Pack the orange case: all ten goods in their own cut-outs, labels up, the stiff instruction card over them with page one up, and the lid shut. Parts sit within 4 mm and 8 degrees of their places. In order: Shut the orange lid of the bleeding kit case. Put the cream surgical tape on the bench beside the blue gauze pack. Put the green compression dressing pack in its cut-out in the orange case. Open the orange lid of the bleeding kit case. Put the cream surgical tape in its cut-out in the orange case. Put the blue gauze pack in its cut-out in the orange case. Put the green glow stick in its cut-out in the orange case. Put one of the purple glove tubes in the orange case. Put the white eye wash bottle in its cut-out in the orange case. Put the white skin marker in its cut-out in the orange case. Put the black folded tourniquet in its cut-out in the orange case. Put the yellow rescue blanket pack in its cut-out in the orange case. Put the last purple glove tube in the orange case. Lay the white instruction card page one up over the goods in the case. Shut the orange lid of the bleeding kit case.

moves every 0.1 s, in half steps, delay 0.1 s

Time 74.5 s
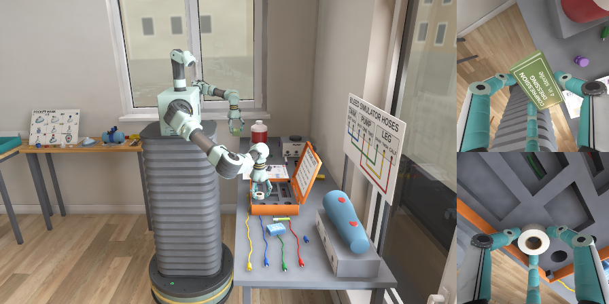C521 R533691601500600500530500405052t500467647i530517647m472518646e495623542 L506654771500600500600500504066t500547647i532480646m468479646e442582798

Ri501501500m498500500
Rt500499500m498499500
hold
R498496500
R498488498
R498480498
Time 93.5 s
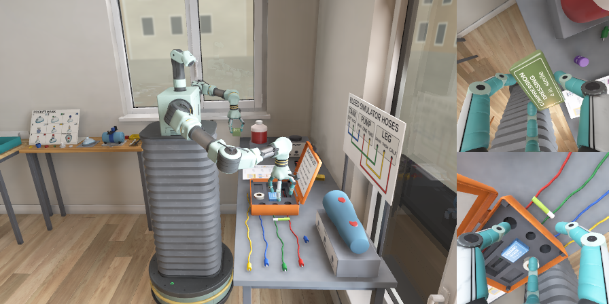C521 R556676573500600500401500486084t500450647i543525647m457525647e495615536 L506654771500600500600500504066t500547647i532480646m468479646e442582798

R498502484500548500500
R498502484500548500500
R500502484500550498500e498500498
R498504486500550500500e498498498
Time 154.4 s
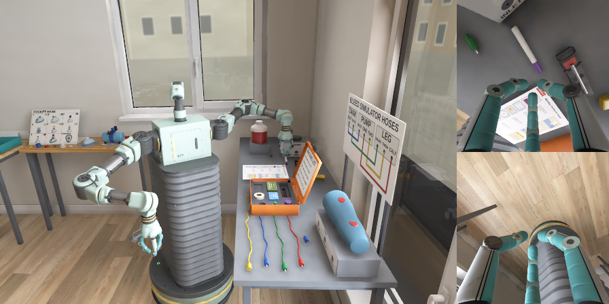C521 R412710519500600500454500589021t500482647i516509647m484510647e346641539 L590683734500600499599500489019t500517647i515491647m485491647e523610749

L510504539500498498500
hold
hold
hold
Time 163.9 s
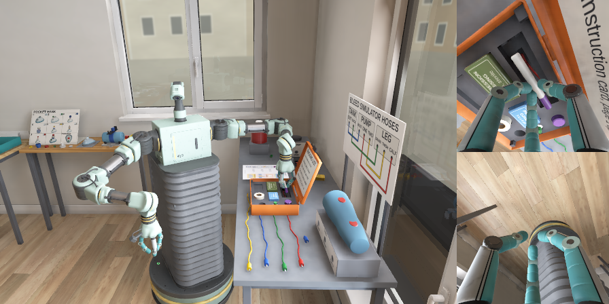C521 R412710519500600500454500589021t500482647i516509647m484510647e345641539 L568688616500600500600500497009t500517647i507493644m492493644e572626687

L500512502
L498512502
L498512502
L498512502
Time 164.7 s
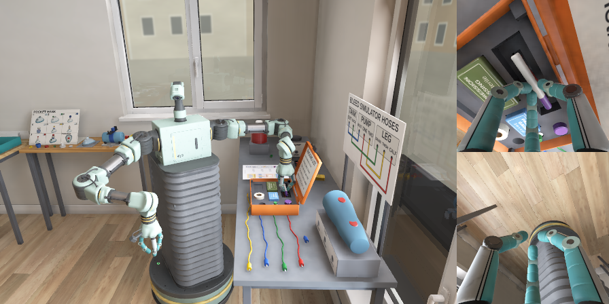C521 R412710519500600500454500589021t500482647i516509647m484510647e345641539 L569693617500600500600500497009t500517647i507493644m492493644e572627687

hold
hold
hold
L498498502
L496498502
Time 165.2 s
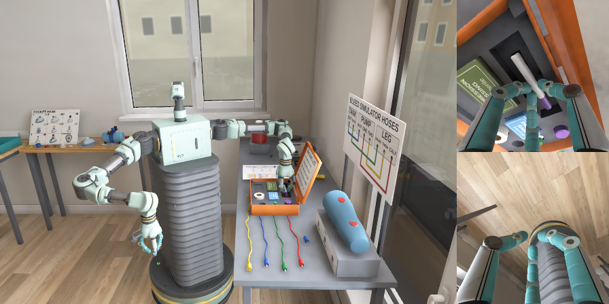C521 R412710519500600500454500589021t500482647i516509647m484510647e345641539 L569694617500600500600500497009t500517647i507493644m492493644e572628687

L496498504500502500500
hold
L498498502
hold
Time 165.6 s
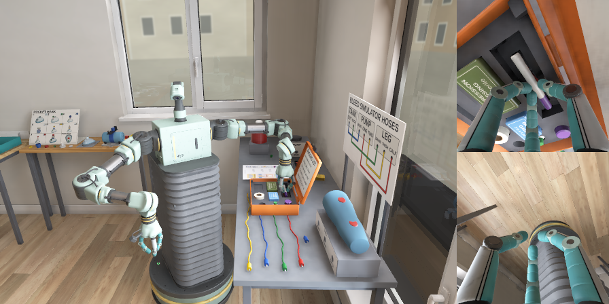C521 R412710519500600500454500589021t500482647i516509647m484510647e345641539 L568694617500600500600500496009t500517647i507493644m492493644e572628687

hold
Lt500494497i498504498m501503498
Lt500497498i503501500m498501500
Lt500500499i507498502m493499502
Lt500501500i509498502m492498503
L498496502i509498503m492498503
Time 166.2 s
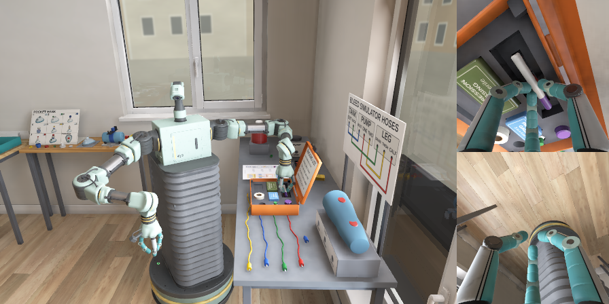C521 R412710519500600500454500589021t500482647i516509647m484510647e345641539 L568694617500600500600500496014t500518646i510492645m489492645e572628687

L498494502
L498488502i502499501m499499501
L500478502
L500462502i499500499
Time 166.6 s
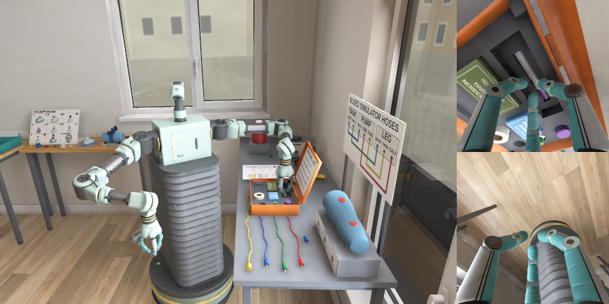C521 R412710519500600500454500589021t500482647i516509647m484510647e345641539 L568693617500600500600500496022t500519646i517491647m483491647e572627687

L500442502
L497424490m500500499
L497414470e508478461
L496424461e510482451
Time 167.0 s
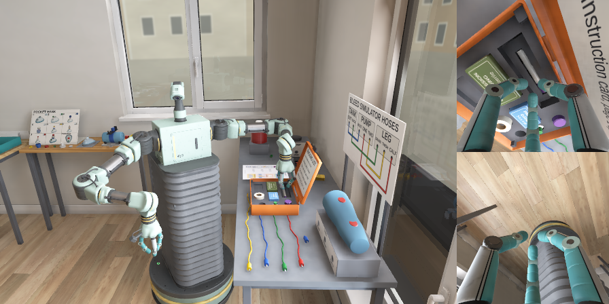C521 R412710519500600500454500589021t500482647i516509647m484510647e345641539 L568682615500600500600500496021t500519646i516491646m484491646e572625686

L497450472e508482463
L497478488e502494480
hold
hold
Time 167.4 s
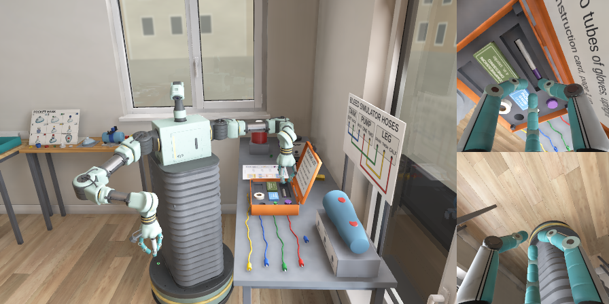C521 R412710519500600500454500589021t500482647i516509647m484510647e345641539 L568676611500600500600500496021t500519646i516491646m484491646e573623682

hold
L494488521t500505500i504497500m496498500
L487480545500498500500t500513500i512493500m489494500
L483476581t500521500i519489500m482490500
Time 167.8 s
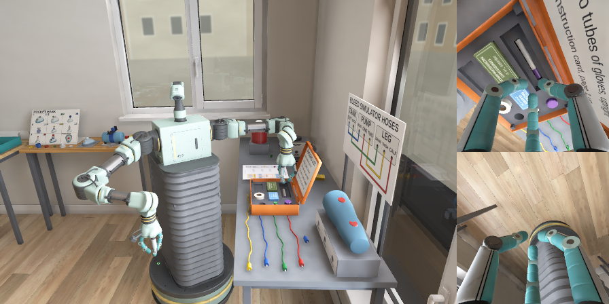C521 R412710519500600500454500589021t500482647i516509647m484510647e345641539 L568676613500600500600500496025t500521646i517490646m482490646e573623684

L482478609t500525500i523487500m477487500
L486484627500498500500t500520500i519489500m481489500
L491488636t500512500
L503492635
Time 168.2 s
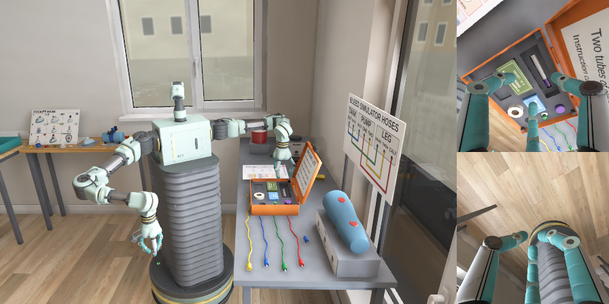C521 R412710519500600500454500589021t500482647i516509647m484510647e345641539 L565673630500600500600500497078t500548647i540476646m460477646e567621703

L517492633500498500500
L536496629
L549500624e430494601
L561504618e437494581
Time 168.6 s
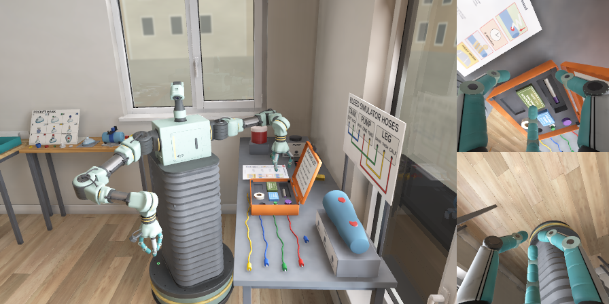C521 R412710519500600500454500589021t500482647i516509647m484510647e345641539 L569672652500600499600500498085t500550647i544474646m456475646e555619724

L568508612e445496564
L574512611e452492551
L578516611e457490543
L580516612e464490534
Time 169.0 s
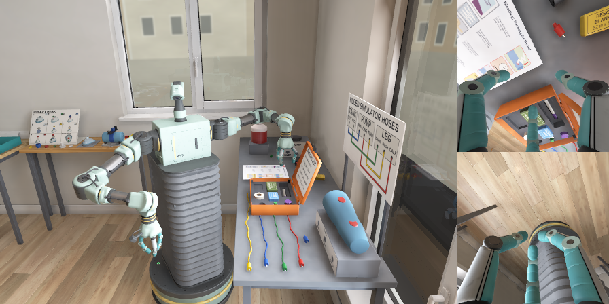C521 R412710519500600500454500589021t500482647i516509647m484510647e346641539 L582674673500600499600500498085t500551647i544474646m456475646e546618734

L578514611e471492527
L576510613e480494518
L576508613
L572508609
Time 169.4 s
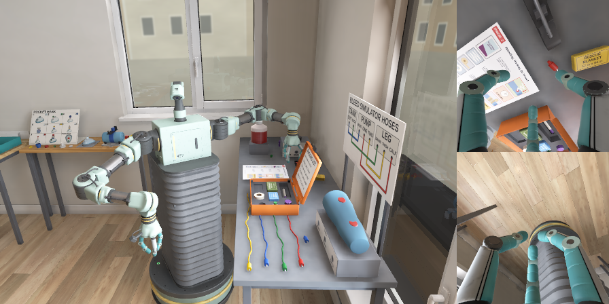C521 R412710519500600500454500589021t500482647i516509647m484510647e346641539 L595677692499600499600501498085t500551647i544474646m456475646e541617738

L567508602
L553508586
L541510569
L523508543
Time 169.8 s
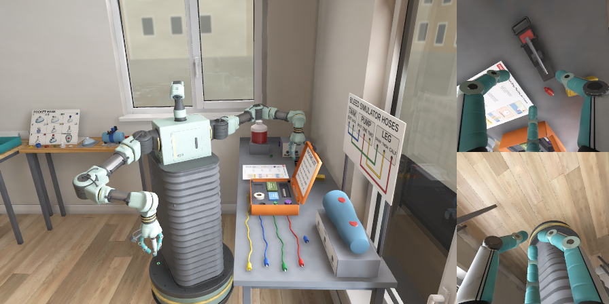C521 R413710519500600500454500589021t500482647i516509647m484510647e346641539 L604679706500600499600500498085t500551647i544474646m456475646e542616738

hold
L501498506
hold
hold
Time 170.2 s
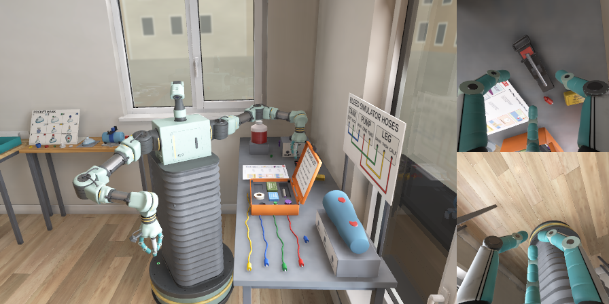C521 R413710519500600500454500589021t500482647i516509647m484510647e346641539 L607680710500600500600500498085t500551647i544474646m456475646e542616737

hold
L498520502e504520498
L500546504
L499572506
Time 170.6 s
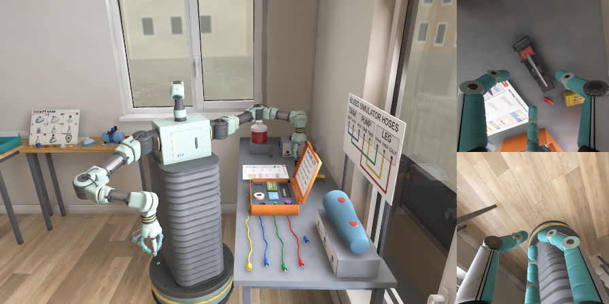C521 R412710519500600500454500589021t500482647i516509647m484510647e346641539 L607683710500600500600500498085t500551647i544474646m456475646e542618737

L499580506
L498574504
L498560500
L498536500
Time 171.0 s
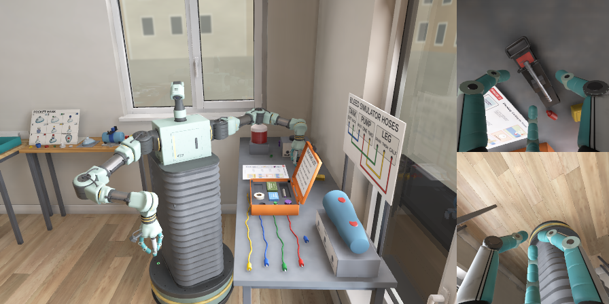C521 R413710519500600500454500589021t500482647i516509647m484510647e346641539 L607695710500600500600500498085t500551647i544474646m456475646e543623737

L498516500
hold
hold
hold
Lt500495500i496503500m505503500
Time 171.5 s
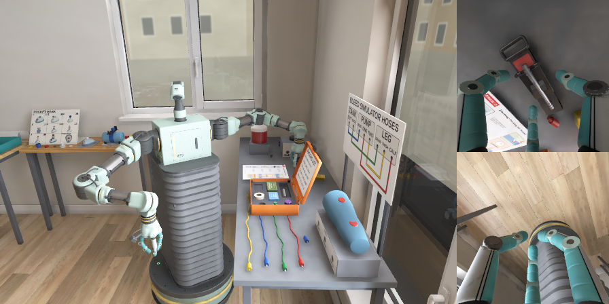C521 R412710519500600500454500589021t500482647i516509647m484510647e346641539 L607698710500600500600500498085t500551647i544474646m456475646e543623736

hold
Lt500495500i496503500
Lt500495500i496502500m504502500
Lt500495500i496502500m504502500
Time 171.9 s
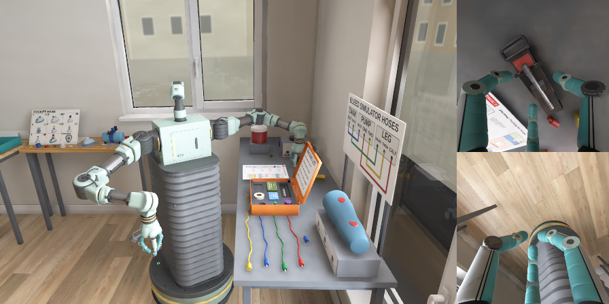C521 R412710519500600500454500589021t500482647i516509647m484510647e346641539 L607698710500600500600500498073t500544647i539478646m462478646e543623736

Lt500495500i496502500m504502500
Lt500495500i496502500m504502500
Lt500495500i496502500m504502500
Lt500500499i496502500m504502500
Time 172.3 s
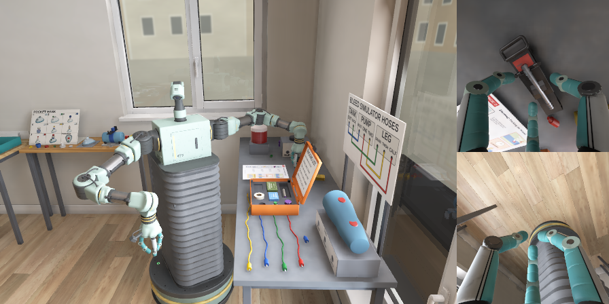C521 R413710519500600500454500589021t500482647i516509647m484510647e346641539 L607698710500600500600500498064t500540647i535480646m466480647e543623736

Lt500501500i496502500m500501500
Li496503500m499500500
Li496503500
Li496503500
Li496503500
Li496503500
Li495503500
Lt500494500i497502500m503502500
Lt500497501i498502501m502501501
hold
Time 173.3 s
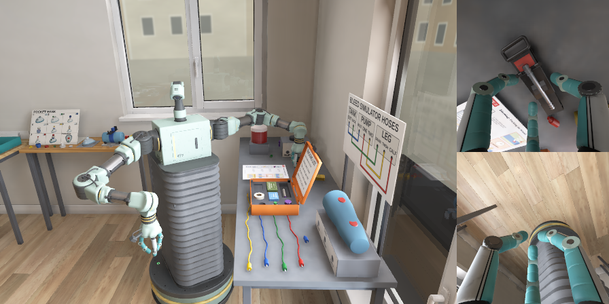C521 R412710519500600500454500589021t500482647i516509647m484510647e346641539 L607698710500600500600500498061t500541648i530481648m467481647e543623736

Li498503501m502501501
Li498503500
Lm502501501
Lm502501501
Lm502502501
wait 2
L492474495
L485452486e493488509
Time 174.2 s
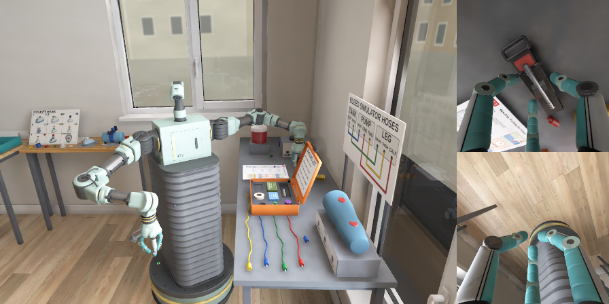C521 R412710519500600500454500589021t500482647i516509647m484510647e346641539 L607697710500600500600500498059t500541648i530482649m469482649e543623737

L464436462
L441436435
L423442413
L417450400500502500500e493490505
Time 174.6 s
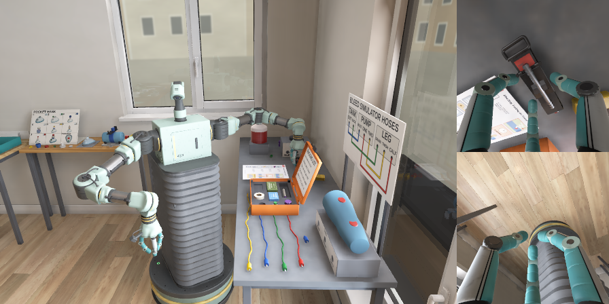C521 R412710519500600500454500589021t500482647i516509647m484510647e346641539 L599688701501600500600499498059t500541648i530482649m469482649e540620739

L413456394e502496498
L413462392500502502500e513502489
L414464390500502502500e527502477
L416466388e536506470
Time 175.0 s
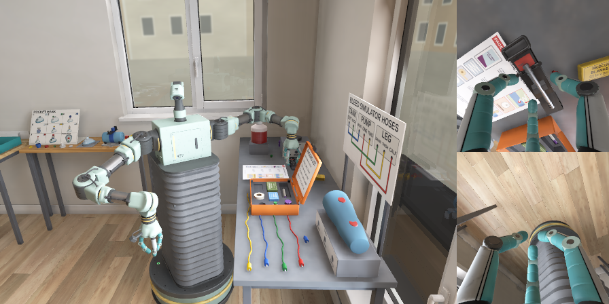C521 R412710519500600500454500589021t500482647i516509647m484510647e346641539 L586681683500600500600500497059t500541648i530482649m469482649e541619738

L420468388500504500500
L424472387
L430476384
L437478378
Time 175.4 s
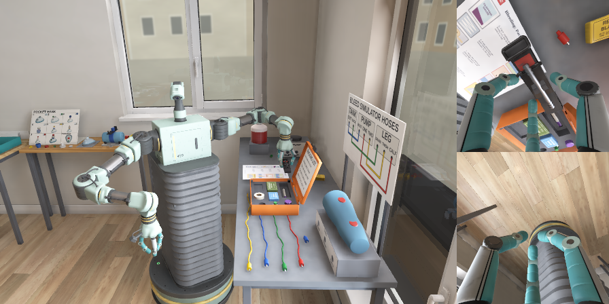C521 R412710519500600500454500589021t500482647i516509647m484510647e346641539 L573677664501600501600499495059t500541648i530482649m469482649e550620730

L446480371
L455484366
L467494362
L479506361
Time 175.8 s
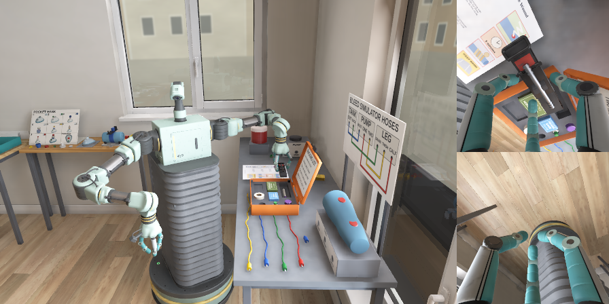C521 R412710519500600500454500589021t500482647i516509647m484510647e346641539 L566675645501600501600499495059t500541648i530482649m469482649e563621711

L497522367
L509534382
L514542415
L510542449e514508445
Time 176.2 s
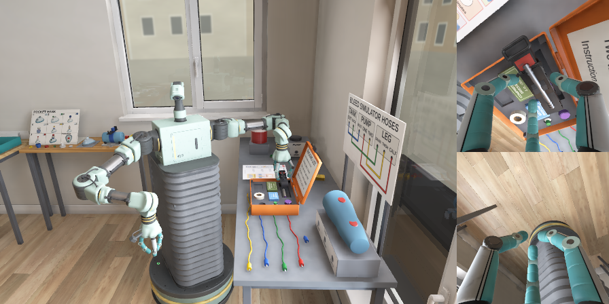C521 R412710519500600500454500589021t500482647i516509647m484510647e345641539 L566679623500600501600500495059t500541648i530482649m469482649e571623691

L505530476498500500500
hold
hold
hold
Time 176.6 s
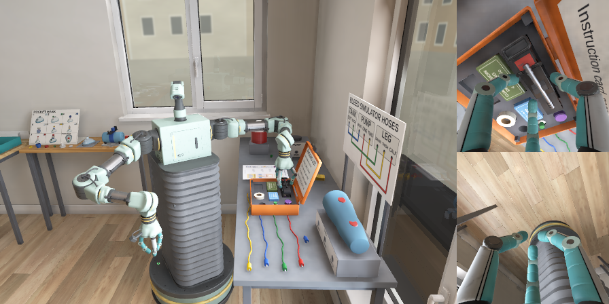C521 R412710519500600500454500589021t500482647i516509647m484510647e345641539 L567684618500600500600500495059t500541648i530482649m469482649e572623688

hold
L500498502
L498502502
L496506502
L496508502
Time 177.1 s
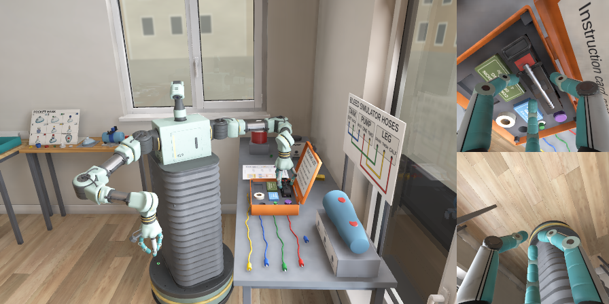C521 R412710519500600500454500589021t500482647i516509647m484510647e345641539 L567685618500600500600500495059t500541648i530482649m469482649e572624688

L496510502
L496512502
L496512502
L498512502
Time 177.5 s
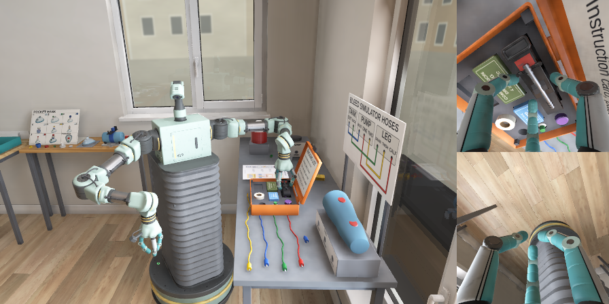C521 R412710519500600500454500589021t500482647i516509647m484510647e345641539 L567687618500600500600500495059t500541648i530482649m469482649e572624688

hold
hold
hold
hold
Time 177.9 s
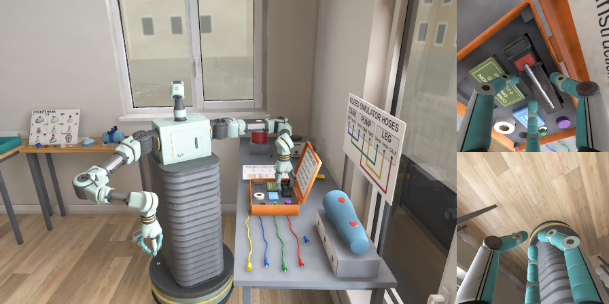C521 R412710519500600500454500589021t500482647i516509647m484510647e345641539 L567688618500600500600500495059t500541648i530482649m469482649e572625688

Lt500507500i504498500m496498500
hold
Lt500508500
Lt500506499i503498499
Lt500505499i501499499
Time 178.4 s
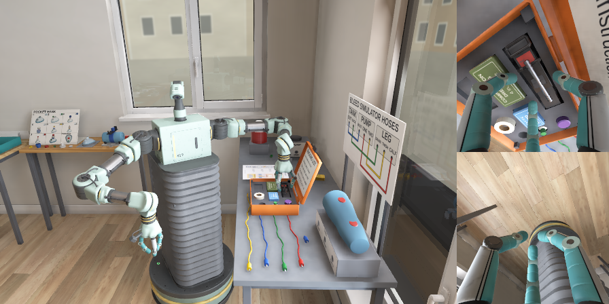C521 R412710519500600500454500589021t500482647i516509647m484510647e345641539 L566688618500600500600500495069t500547647i534480648m465480648e572625688

L500498500m500500499
Lt500506499
Lt500507500
Lt500508500
Lt500507500
hold
Lt500505501
Lt500504501
Lt500503501
L502494502t500504501
L502486502t500505501
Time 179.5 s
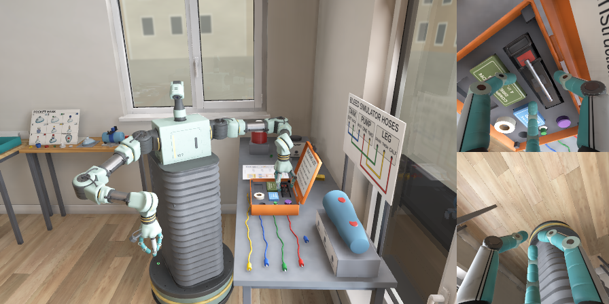C521 R412710519500600500454500589021t500482647i516509647m484510647e346641539 L566688618500600500600500495069t500547648i534480648m465480648e572625688

L502466502t500506500
L502442502t500507500
L500430502t500504499
L498432502t500497499m499500499
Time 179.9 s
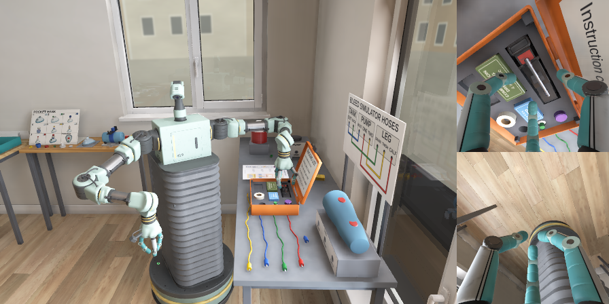C521 R413710519500600500454500589021t500482647i516509647m484510647e346641539 L567679618500600500600500495073t500554647i534480648m465480648e572623689

L498448500t500495499i501500499
Lt500494499
hold
Li501500500
